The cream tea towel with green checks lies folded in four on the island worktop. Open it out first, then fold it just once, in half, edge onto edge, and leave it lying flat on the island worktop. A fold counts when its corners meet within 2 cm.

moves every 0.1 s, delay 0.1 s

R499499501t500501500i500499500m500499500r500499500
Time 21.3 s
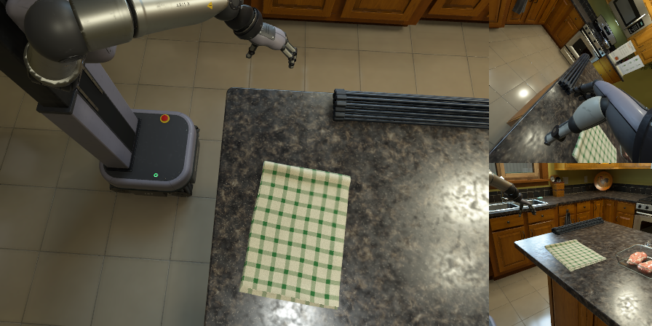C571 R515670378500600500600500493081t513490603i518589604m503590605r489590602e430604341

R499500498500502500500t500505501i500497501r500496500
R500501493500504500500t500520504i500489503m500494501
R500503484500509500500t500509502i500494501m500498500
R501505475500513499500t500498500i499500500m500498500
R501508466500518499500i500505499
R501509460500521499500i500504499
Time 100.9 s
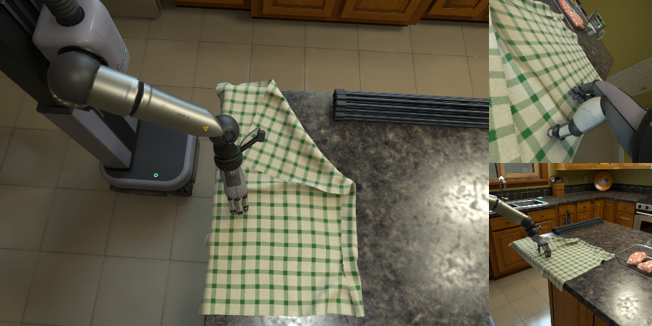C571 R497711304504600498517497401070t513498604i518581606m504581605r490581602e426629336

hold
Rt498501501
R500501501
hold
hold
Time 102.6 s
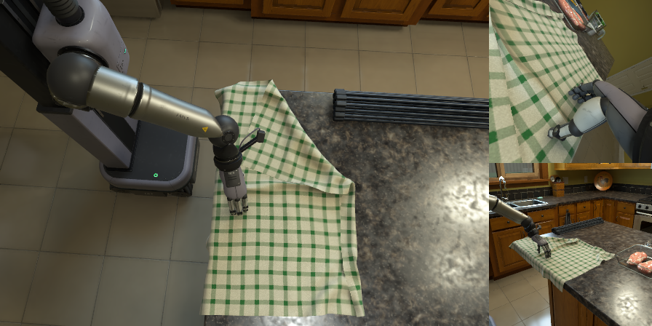C571 R497711303504600498517498401070t512498604i518581606m504581605r490581602e426629335

R500482505499496500500t500513500i500489500m500488500r500487500
R500479509499491500500t501513500i500489500m500488500
R500483513500486500500t500512500i500489500m500488500r500488500
R501488515500481500500t500505500i500495500m500495500r500495500
R501493517500479500500t500504500i500496500m500495500r500495500e482497492
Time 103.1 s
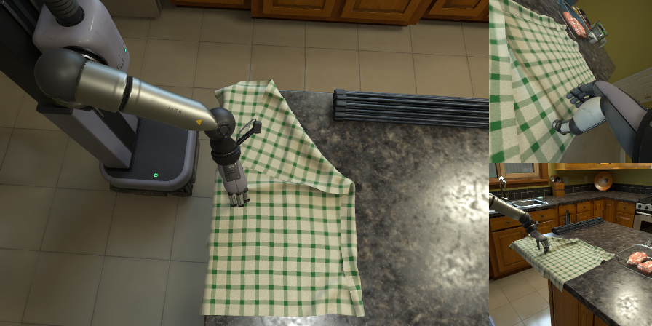C571 R497705306504600498527497404044t513512604i518568606m504567605r490567602e422626336

R501496518500478500500t501505500i500496500e482498490
R501497519500478500500t502522495i499487497m500493498r500498500e483499490
R501497519500477500500t500504500i500497500m500498500e484500490
R501497520500477500500t499497500i500501500m500501500e484501489
R501497520500477500500t499489502e486501490
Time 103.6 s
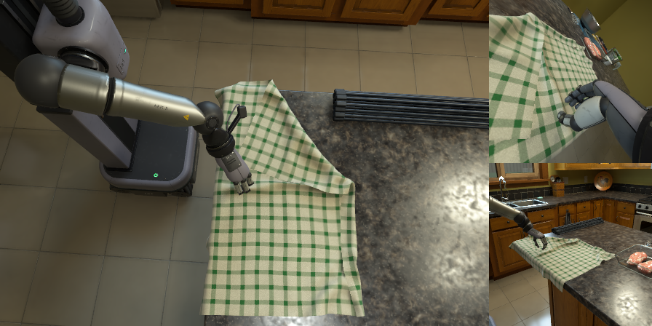C571 R497703313504600499556497417024t513524603i517560605m504561605r490564602e415625332

R501497520500477500500e490494504
R500498519500477500500e498485528
R501497519500478500500e502481542
R501497519500478500500e504484542
R502496518500479499500e504489533
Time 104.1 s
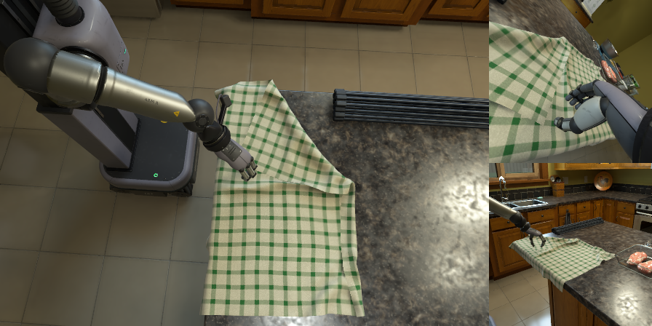C571 R498703321503600501580498440036t513515604i518564605m504564605r490564602e412622338

R502496515500480499500e502493524
R501497512500484499500e501496516
R501497509500488500500e501498510
R500498506499493500500e500499505
Re500499502
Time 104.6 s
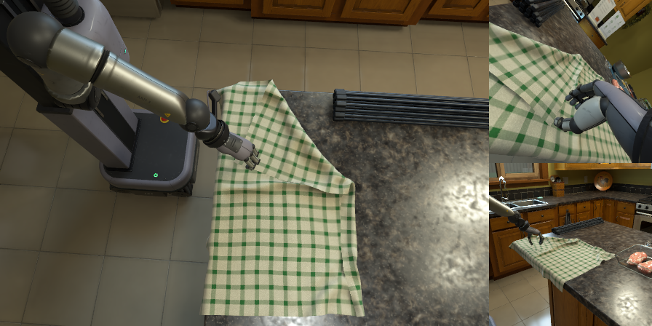C571 R498702326504600502592497461036t513515604i518564605m504564605r490564602e413619348

hold
hold
hold
R501503502501502500500
R502508503501504500500
R502514504501504500500
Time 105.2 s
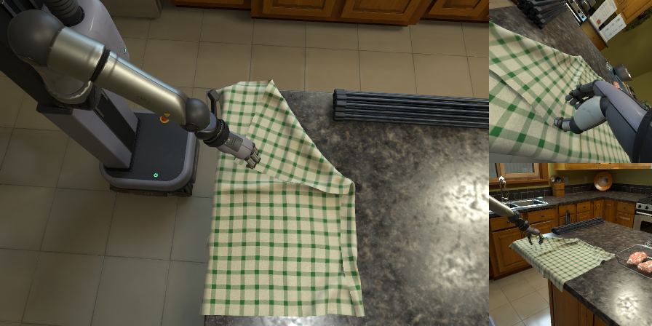C571 R498702327504600502592497462036t513515604i518564605m504564605r490564602e413618349

R502518504
R502517503
R501513501
R500508501
hold
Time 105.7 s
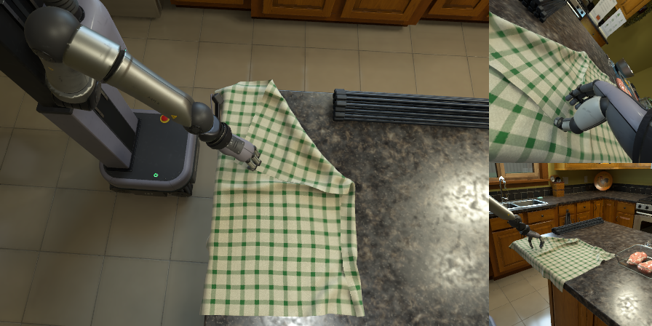C571 R499709328504600502591498459036t513515604i518564605m504564605r490564602e419620351

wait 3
R500500501
R500501501
R500502501
R500503501
R499503501
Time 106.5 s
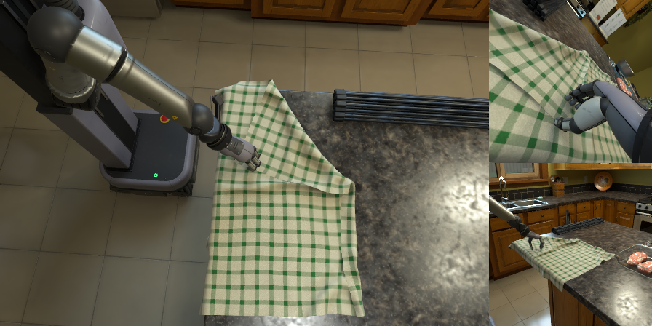C571 R499710328504600502591497459036t513515604i518564605m504564605r490564602e420620352

R499503501
R499503501
R500503501
R500504501m500499500
R500499501
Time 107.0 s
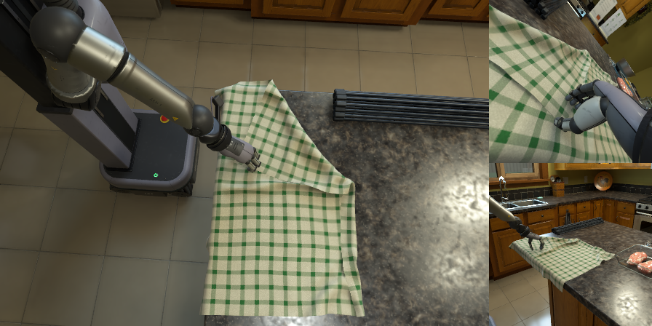C571 R499711328504600502591497459036t512515604i518564605m504564605r490564602e421620352

hold
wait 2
Rm499500501
hold
hold
R500500501
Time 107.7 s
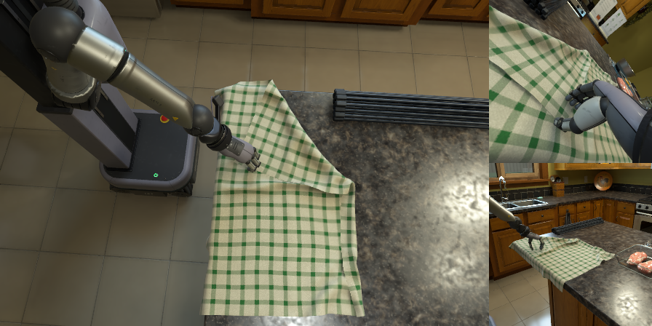C571 R499711328504600502591497459036t512515604i518564605m503563606r490564602e421620352

Rt500502500i500499500m500499500r500495500
R501501501t501519496i500490498m501494498r500494500
R502500500t503534488i499481495m501489496
R503500500t505540481i499476492m501486495r500496500
R503499499t504529484i499481493m500487496r500495500
R503500499t503518490m500491498r500494500
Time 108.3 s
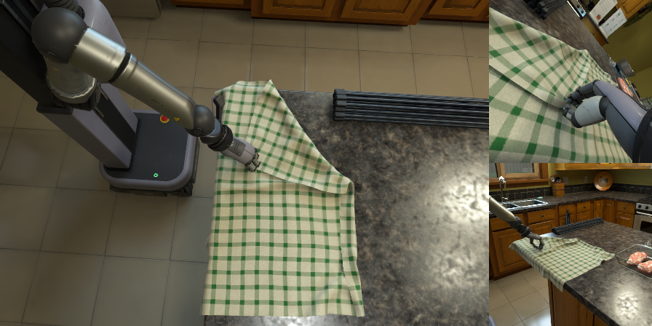C571 R500711328504600502591498459000t514541597i517550602m504552602r490558602e421620352

R503500499i500484494m500494499r500494500
R504500500t504518489i501482493m500493499r500495500
R504500500t504519488i502480492m500492498r500495500
R503501500t505520488
R503501499t505521487i503479492m501492498r500497500
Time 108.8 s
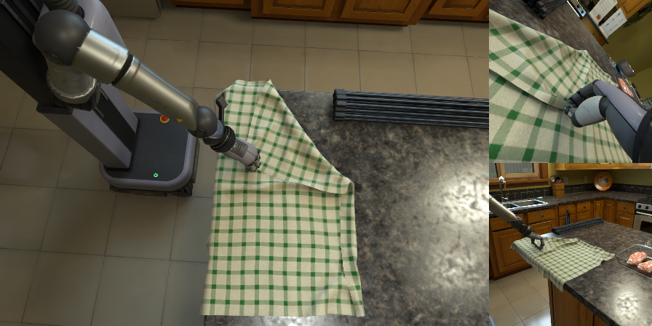C571 R501711327504600502591497459000t512541598i513550603m503548603r490549602e422621351

R503501499t505522486i503479491m501491497r500497500
R503501499
Rt504523485i501478490m501490496r500497500
R502500501t503524485
hold
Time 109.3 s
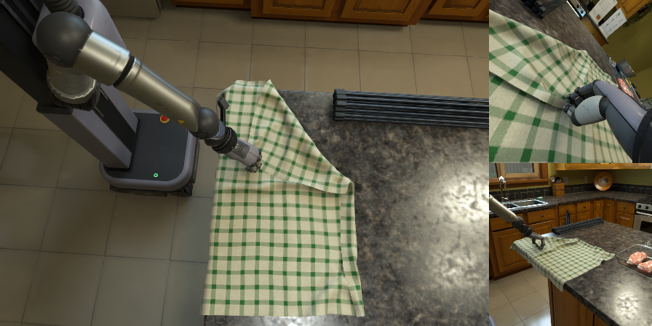C571 R502711326504600502591497459000t515541599i517550604m504545603r490545602e423622350

Rt504524484i500477489m500491496r500499500
Rt504525483i500476488r500498500
Rm500490495
hold
Ri499475488
R501498501
R502494503
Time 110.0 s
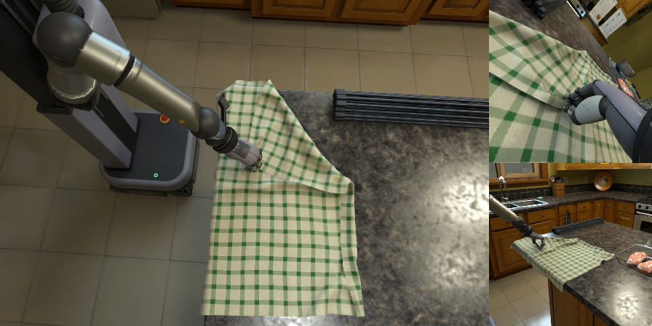C571 R503711326504600502591497459000t514542600i517550605m503546604r490543602e423622350

R505488505
R508480508m501490495
R509475509
R509476509
R507480507
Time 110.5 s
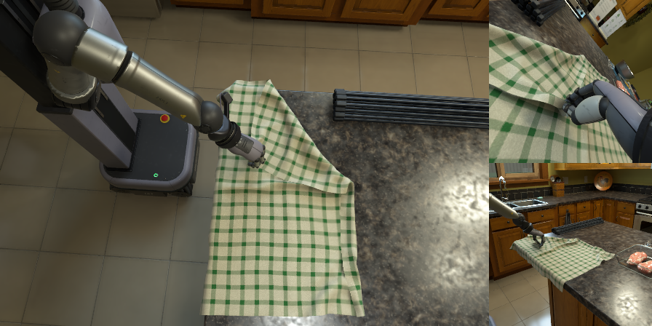C571 R505706328504600502591497459000t515541600i518550605m504545604r490543602e421621351

hold
hold
hold
hold
R500499501
hold
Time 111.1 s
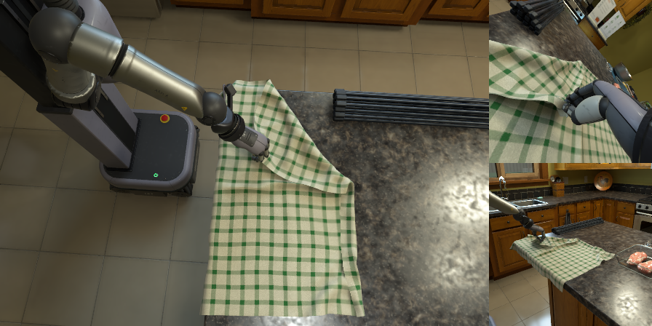C571 R507701330504600502591497459000t515541600i518550605m504545604r490543602e420620351

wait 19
Rt504526482
hold
hold
hold
Rr500499500
hold
hold
hold
hold
hold
hold
hold
hold
hold
hold
hold
hold
hold
hold
hold
hold
hold
hold
R502494505500498498500
R505488510500496496500
R509478518499493493500
R514469524499491490500
R520461529499489488500
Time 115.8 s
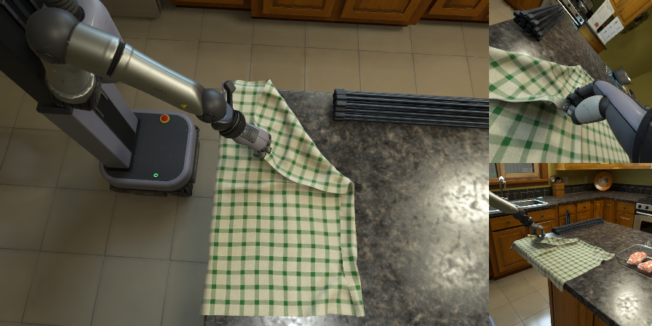C571 R508698332507600502593494463000t515542600i518550605m504545604r490542602e419620351

R526458530499489488500
R531456530499489488500
R534457529499489489500
R536458528499490489500
R537460528499490489500
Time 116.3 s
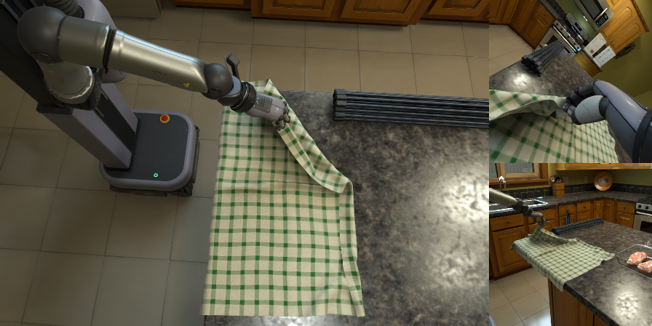C571 R520681344523597503595478478000t515541600i518550605m504545604r490542602e417619351

R539463529499490488500
R541469530499489488500
R542481530499488487500
R543494531499488487500
R543509531499488487500i498474487
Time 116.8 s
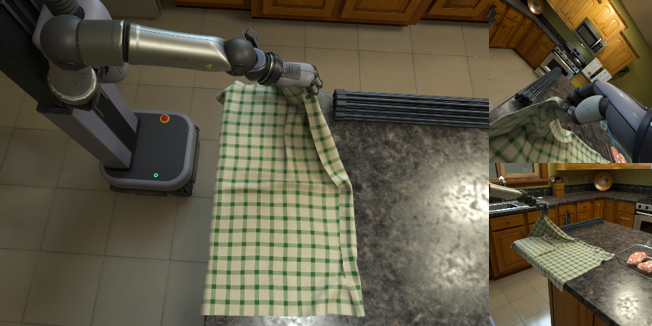C571 R537667355538592506593463493000t515541600i518550606m504545604r490542602e425623349

R542521531499489488500
R540531529499489488500m500489495
R539537529499490488500
R538540528499490488500
R537540528499490489500t503527482m499489494
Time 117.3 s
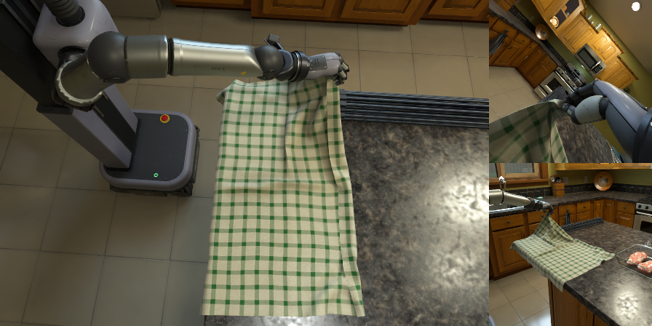C571 R555675368551585512585448508000t515541600i518550606m505545605r490542602e441634349

R539537529499490490500
R540532529499491491500
R538523528500493492500t503527481i498473486r500499500
R534516526500495493500i497472486
R530510521500497494500r500499500
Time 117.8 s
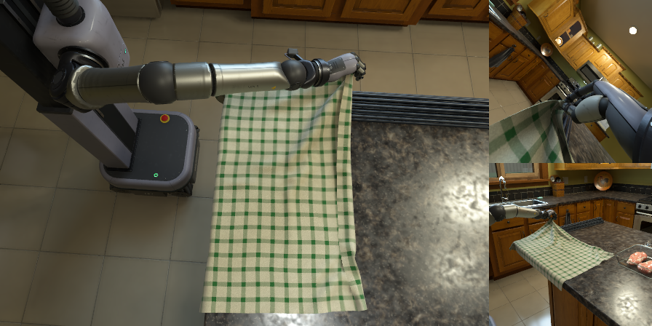C571 R572690380560578518575437520000t515542600i518551606m502542604r490541602e457656349

R524507515500498496500
R518508508
Rm503491495
R503505501
hold
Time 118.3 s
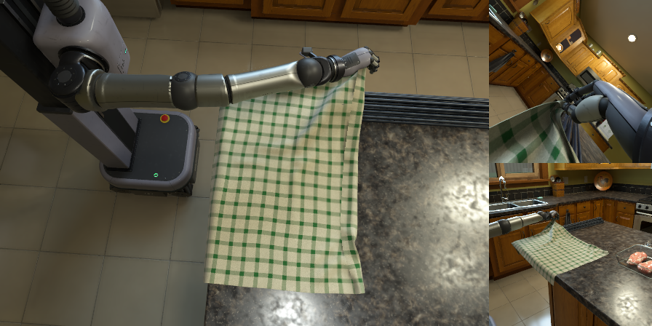C571 R582693386563575520571434523000t515543600i519551606m502542603r490541602e465677359

R499499500t503527481
R499498501500500499500r500499500
hold
Ri497471486
hold
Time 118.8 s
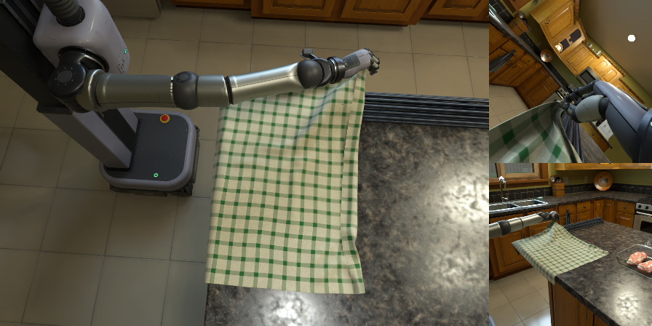C571 R582694386564574520571433522000t515543600i519551606m502541603r490540602e465678359

hold
hold
hold
Rt504528480i498470485
hold
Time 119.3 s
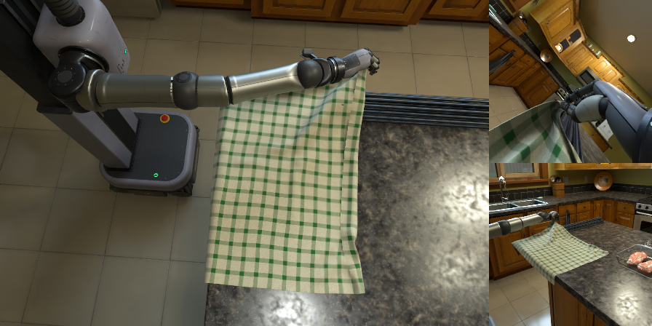C571 R582694386564574520571433522000t515543600i518551607m502541603r490539602e465678359

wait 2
Rm503491495
hold
Rt504526482i498471486m503492496
Rt501511493i499483492m502500498r499507501
Rt499488502i499500498m501512501r499517502
Rt497477503i499508498m499513500r499518500
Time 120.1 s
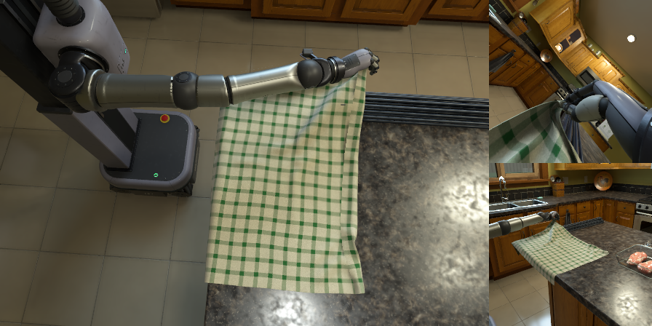C571 R582694386564574520571433522000t516543601i519551607m505543605r489540602e465678359

Rt496473504i498508499m499517501r500514500
Rt497479503i499509500r501508499
Rt499492501i500504500m500506501
Rt500499500i500501500m500501500
Rt500502500i500499500
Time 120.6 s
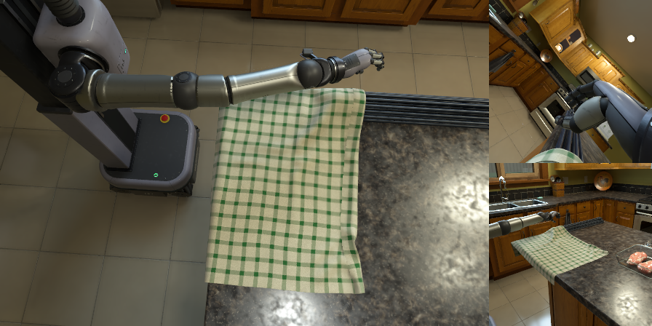C571 R582694386564574520571433522031t512517604i517560605m503560605r489560603e465678359

Rm500499500
Rt500501500
hold
hold
hold
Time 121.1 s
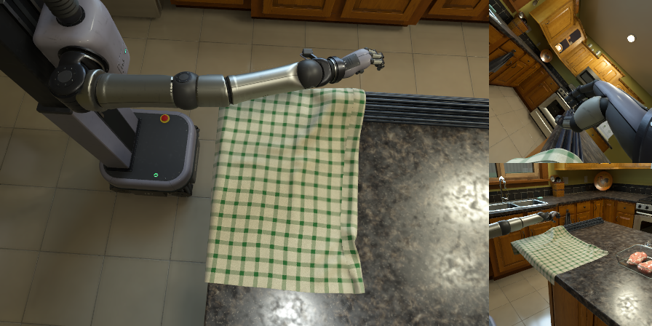C571 R582694386564574520571433522028t512519604i517559605m503560605r490560602e465678359

hold
hold
hold
R498492501
R497485500
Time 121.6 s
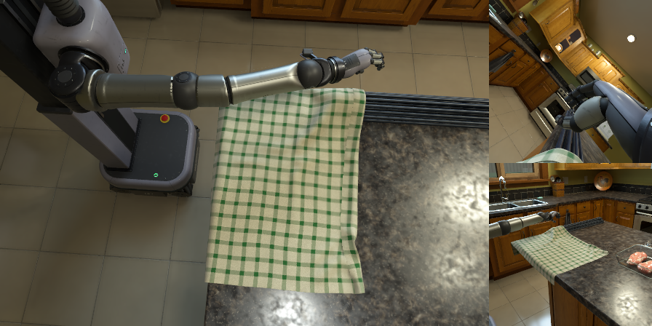C571 R582694386564574520571433522028t512519604i517559605m503560605r490560602e465678359

R495475496500500501500
R491470490500501502500
R486468479500505504500
R480473468500509506500
R476479457500511508500
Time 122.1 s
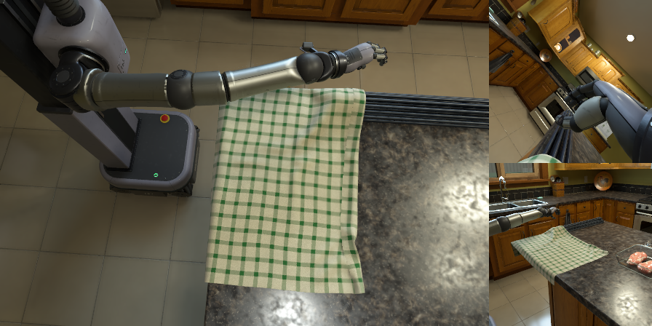C571 R580684384563575519572434521028t512519604i517559605m503560605r490560602e463670355

R474485450500512508500
R473491446500512509500
R473496446500512509500
R473502447500510509500
R474507448500509508500
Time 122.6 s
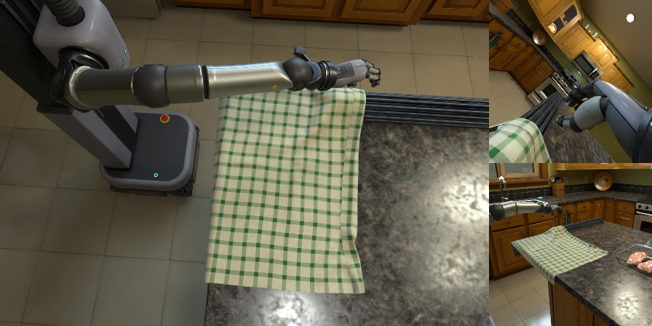C571 R570679364556582510581443509028t512519604i517559605m503560605r490560602e453650345

R474510448500508508500
R475512449500508508500
R476511451499507508500
R478511455499507507500
R482508465499506506500
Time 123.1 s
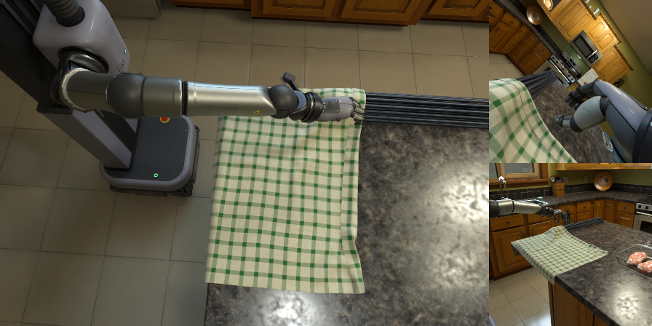C571 R559683341548588504588452499028t512519604i517559605m503560605r490560602e445644335

R487505476500504504500
R492503487500502503500
hold
hold
hold
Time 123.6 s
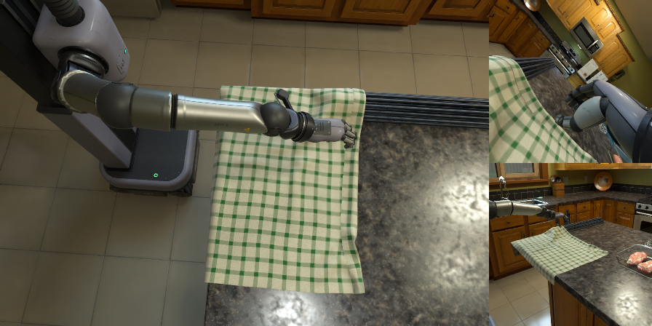C571 R554686331542591501590458494028t512519604i517559605m503560605r490560602e441644331

hold
R496500498500503501500t500496500i500504500m500504500r500504500
R493501495501505502500
R487501489501510503500
R481503484502514505500
R476503479502518506500e491478520
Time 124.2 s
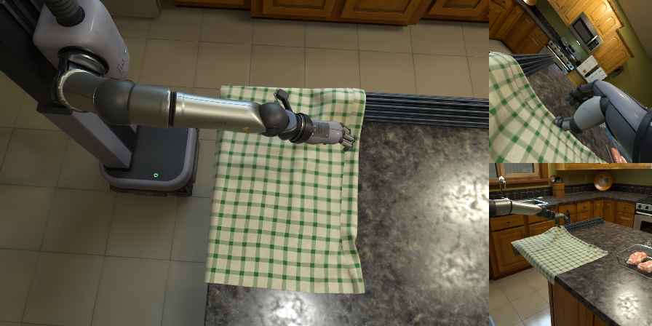C571 R552687329540591500591460489035t512516604i518563605m503563605r490564603e440641332

R474504476503521507500
R473504473503522507500
R473505473503522507500
R473505474503522508500
R473505474503522508500
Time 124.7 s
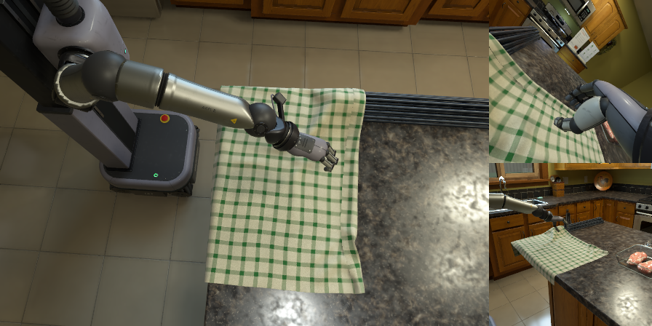C571 R542689319531595494587469462036t512515604i518563605m503564605r490564603e437633341

R472505474503522508500
R472505474503521507500
R471507473503521507500
R471510472504521507500
R469512471505522506500
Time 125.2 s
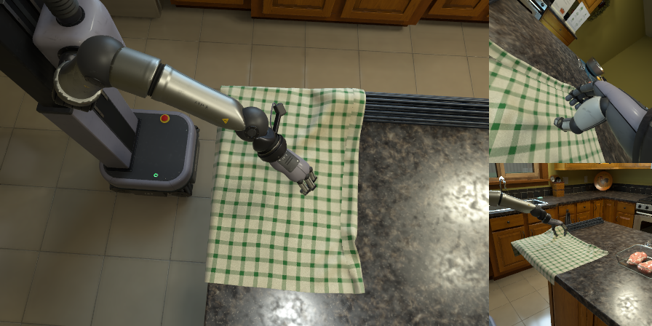C571 R530692307518598491574480435036t512515604i518563605m503564605r490564603e436630346

R468514470505522505500
R467515469505522504500
R467516469506522504500
R469518471506521504500
R473520475505519504500
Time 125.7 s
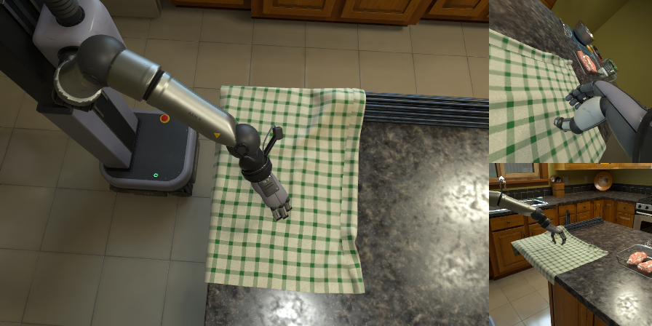C571 R517698294509599495551491415036t512515604i518563605m503564605r490564603e436631346

R481521482503513503500e505507491
R488521489
R493519495
R497514498
R499508500
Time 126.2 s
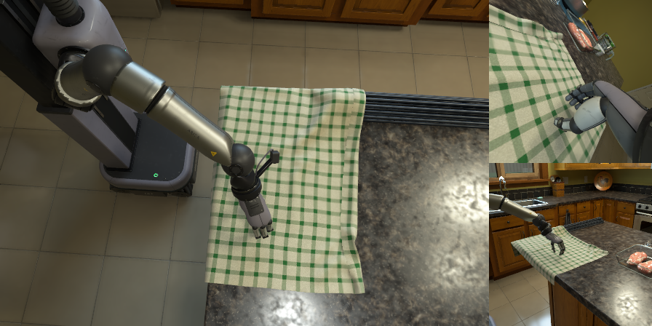C571 R509707287504600498536497407036t512515604i518563605m503564605r490564603e438633343

hold
hold
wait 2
R499500502
R499501502
R499503501
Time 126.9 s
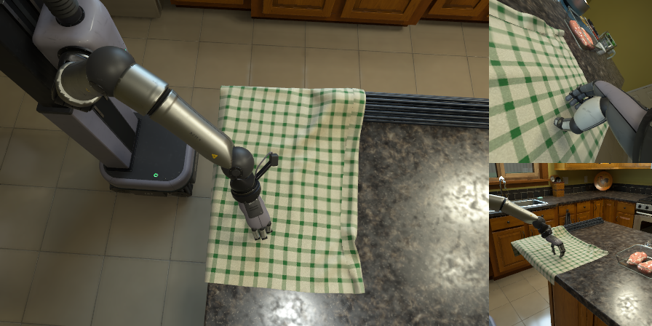C571 R509709286504600498536497407036t512515604i518563605m503564605r490564603e439634343

R500504501
R500504501
R500504501
R499504501
R500499501
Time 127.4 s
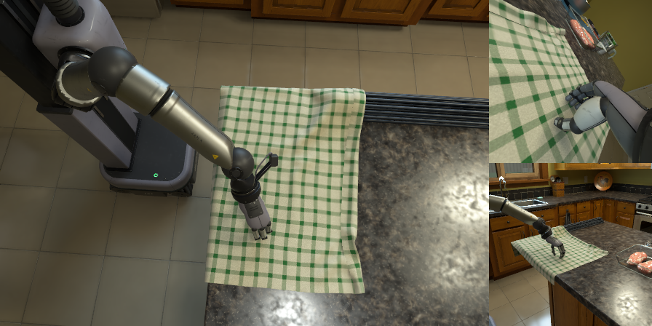C571 R509711287504600498536497407036t512515604i518563605m503564605r490564603e440634343

hold
R500499500
hold
R499499501
Rt501500501
hold
R498499500
R496500497
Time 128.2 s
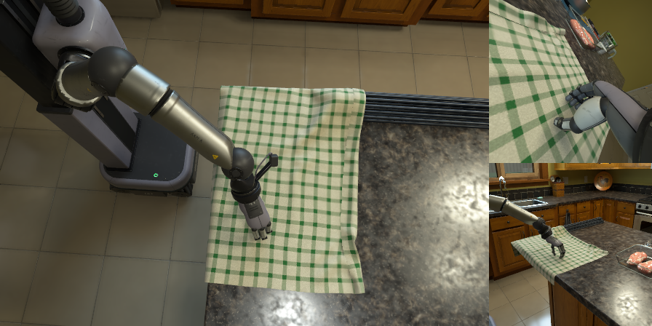C571 R509711286504600498536497407036t513515605i518563605m503564605r490564603e440634343

R493501492
R489501487
R486501484t499500499
R484501482500500500500
R484501481t498500499
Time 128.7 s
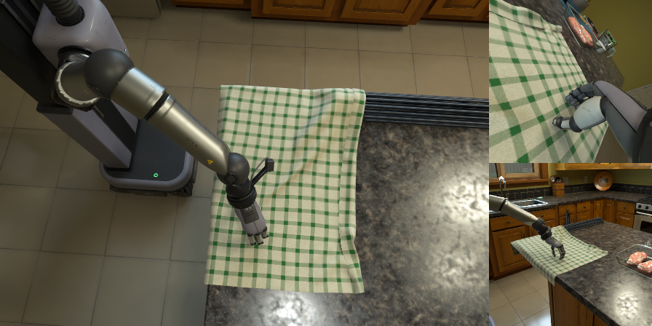C571 R506711283504600499535497407036t514514605i518563605m503564605r490564603e438634341

R483501481
R483501481t498501500
R483501481t498501500
R485501483t497502500
R488501486
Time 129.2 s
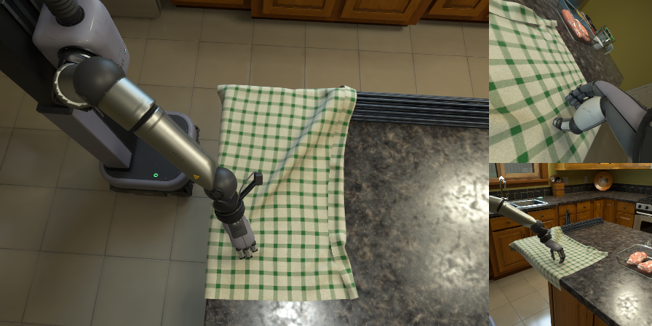C571 R500711275504600499535497407037t514514604i518563605m503564605r490564603e434633336

R492501490
Rt498502500
hold
hold
R499501500500500500500
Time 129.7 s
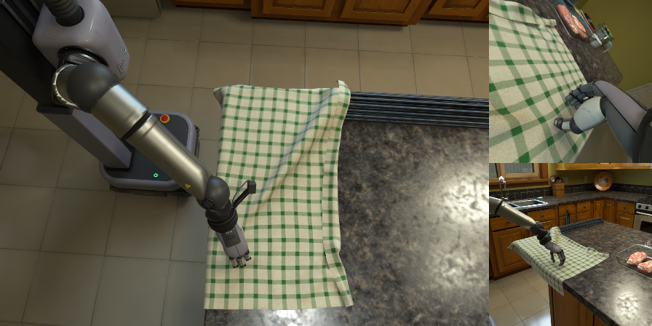C571 R497711271504600499535497407036t512515604i518563605m503564605r490564603e432633334

hold
hold
hold
hold
R501494501t499501500
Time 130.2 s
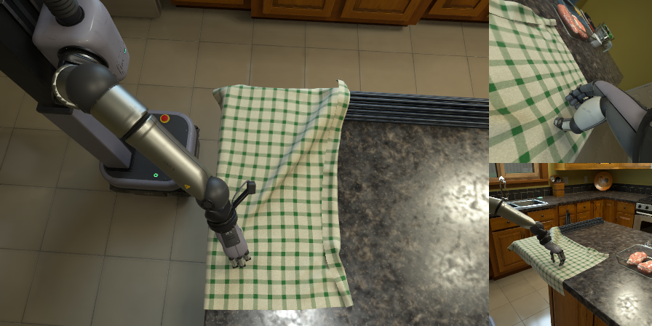C571 R496711271504600499535498406036t512515604i518563605m503564605r490564603e432633333

R503488503t500505500i500496500m500496500r500496500
R509481509499496500500t502515497i500492499m500495499r500494500
R517476518499492500500t504530490i500483496m500491497r500493500
R527478527500486500500t500499500i500499500m500499500r500499500
R536482535500482500500i500504501
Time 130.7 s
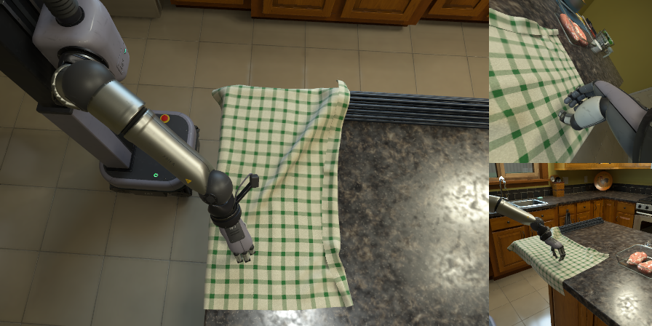C571 R500705274504600499540497409008t514534600i518552603m503557604r490558603e431632334

R542486539500479500500
R545489542500478500500
R546490543500478500500t500497501
R545491544500478500500
R545492543500478500500
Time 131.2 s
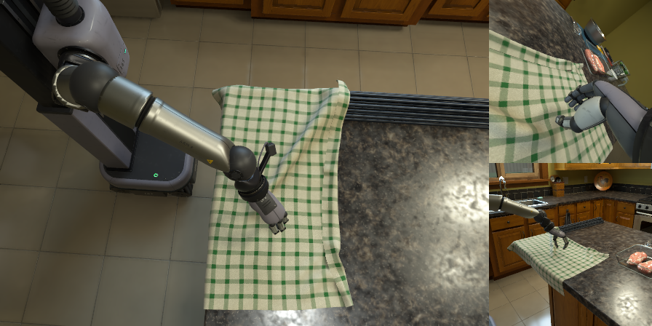C571 R518700290504600500565498424028t512519604i518559605m503560605r490560603e433634335

R544495543500478499500
R544499543500478499500
R544502544500478499500
R543504544500477499500
R543506544500477500500
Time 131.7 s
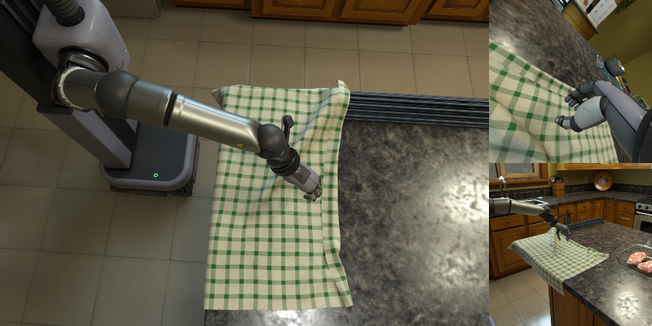C571 R537699308503600501586498449028t512519605i518559605m503560605r490560603e441641335

R541506542500478500500
R538506539501480500500
R530505531501484499500
R521503523501489499500
R511501513500494499500
